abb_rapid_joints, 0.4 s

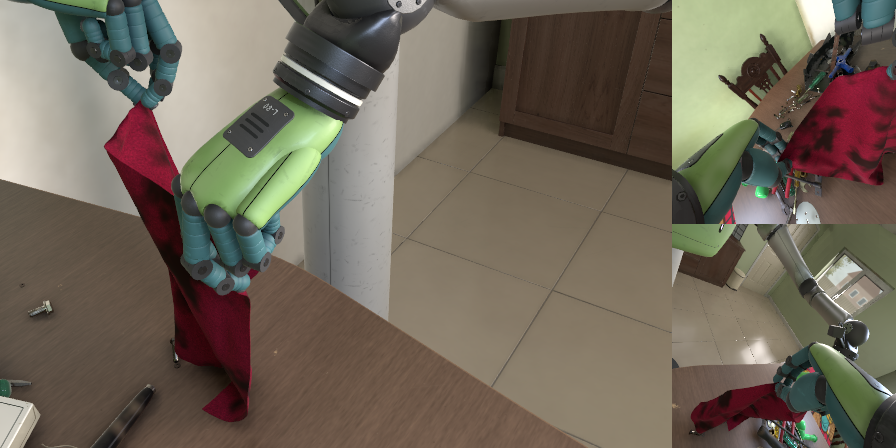R joints 54 46 -41 104 109 -80 -54, 475 -130 315, 5 26 -96, -18 95 25, 0, tips 16 44 122, 25 55 125, 6 53 123, -10 43 56, -22 42 51. L joints 78 22 -80 84 73 -57 15, 607 -31 244, -4 -4 -100, -67 74 0, 0, tips 16 -45 122, 24 -55 125, 5 -51 123, -10 -43 56, -22 -42 51. Camera 1017 80 577, -81 -8 -58, -9 100 -1
T_ROB_R: MoveAbsJ [54.1,46.1,-40.8,103.7,108.8,-80.2,-53.6], vmax, fine, tool0;
T_ROB_R: g_MoveTo 0.0;
T_ROB_R: Set_thumb [16.0,43.9,122.2];
T_ROB_R: Set_index [24.5,54.6,125.3];
T_ROB_R: Set_middle [5.7,53.0,123.4];
T_ROB_R: Set_ring [-10.2,43.0,56.2];
T_ROB_R: Set_little [-21.9,41.9,50.9];
T_ROB_L: MoveAbsJ [78.1,22.4,-79.8,83.9,72.8,-57.4,15.1], vmax, fine, tool0;
T_ROB_L: g_MoveTo 0.0;
T_ROB_L: Set_thumb [15.7,-44.7,122.1];
T_ROB_L: Set_index [23.8,-54.7,125.1];
T_ROB_L: Set_middle [5.4,-51.1,123.3];
T_ROB_L: Set_ring [-10.0,-43.3,55.7];
T_ROB_L: Set_little [-21.7,-41.5,50.8];

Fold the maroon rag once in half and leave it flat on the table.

T_ROB_R: Set_thumb [17.2,57.7,116.4];
T_ROB_R: Set_index [21.8,44.6,121.3];
T_ROB_R: Set_middle [5.4,47.4,120.6];
T_ROB_R: Set_ring [-10.6,42.6,56.0];
T_ROB_R: Set_little [-21.5,41.9,50.8];
T_ROB_L: MoveAbsJ [83.9,27.9,-82.6,98.9,57.1,-64.6,30.8], vmax, fine, tool0;
T_ROB_L: Set_thumb [17.3,-58.5,115.4];
T_ROB_L: Set_index [21.5,-45.1,121.8];
T_ROB_L: Set_middle [5.2,-45.4,120.5];
T_ROB_L: Set_ring [-10.1,-43.6,55.5];
T_ROB_L: Set_little [-21.0,-40.7,51.5];
